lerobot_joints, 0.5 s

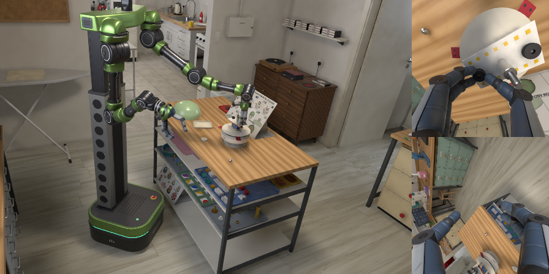R joints 27 -10 141 26 -55 154, 505 -362 325, 62 -12 -78, -78 -1 -62, 72, tips 0 -45 145, 12 44 147, -12 44 147. L joints -3 54 36 -35 -101 -74, 736 235 185, 2 -6 -100, -28 96 -7, 15, tips 0 16 144, 12 -16 146, -12 -15 146. Torso joints 717. Base. Camera 1010 -1755 1093, -22 86 -47, 95 29 9
{"right_j1.pos": 26.7, "right_j2.pos": -10.5, "right_j3.pos": 140.6, "right_j4.pos": 26.1, "right_j5.pos": -55.0, "right_j6.pos": 154.3, "right_grip.pos": 57, "right_thumb_x.pos": 0.0, "right_thumb_y.pos": -45.0, "right_thumb_z.pos": 145.1, "right_index_x.pos": 11.5, "right_index_y.pos": 44.1, "right_index_z.pos": 146.6, "right_middle_x.pos": -11.5, "right_middle_y.pos": 44.4, "right_middle_z.pos": 146.8, "left_j1.pos": -3.3, "left_j2.pos": 54.4, "left_j3.pos": 35.6, "left_j4.pos": -34.5, "left_j5.pos": -101.4, "left_j6.pos": -73.8, "left_grip.pos": 12, "left_thumb_x.pos": 0.0, "left_thumb_y.pos": 16.3, "left_thumb_z.pos": 144.1, "left_index_x.pos": 11.5, "left_index_y.pos": -16.4, "left_index_z.pos": 146.0, "left_middle_x.pos": -11.5, "left_middle_y.pos": -14.6, "left_middle_z.pos": 145.9, "t1.pos": 717.0, "forward.pos": 0.0, "left.pos": 0.0, "turn_left.pos": 0.0}

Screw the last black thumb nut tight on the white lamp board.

{"right_j1.pos": 26.7, "right_j2.pos": -10.6, "right_j3.pos": 140.7, "right_j4.pos": 26.2, "right_j5.pos": -55.0, "right_j6.pos": 154.2, "right_grip.pos": 58, "right_thumb_x.pos": 0.0, "right_thumb_y.pos": -45.0, "right_thumb_z.pos": 145.2, "right_index_x.pos": 11.5, "right_index_y.pos": 44.2, "right_index_z.pos": 146.5, "right_middle_x.pos": -11.5, "right_middle_y.pos": 44.8, "right_middle_z.pos": 146.8, "left_j1.pos": -2.1, "left_j2.pos": 40.2, "left_j3.pos": 62.4, "left_j4.pos": -25.0, "left_j5.pos": -76.3, "left_j6.pos": -135.7, "left_grip.pos": 0, "left_thumb_x.pos": 0.0, "left_thumb_y.pos": -3.2, "left_thumb_z.pos": 134.7, "left_index_x.pos": 11.5, "left_index_y.pos": 0.1, "left_index_z.pos": 139.2, "left_middle_x.pos": -11.5, "left_middle_y.pos": 0.9, "left_middle_z.pos": 139.1, "t1.pos": 717.1, "forward.pos": 0.1, "left.pos": 0.1, "turn_left.pos": 0.0}
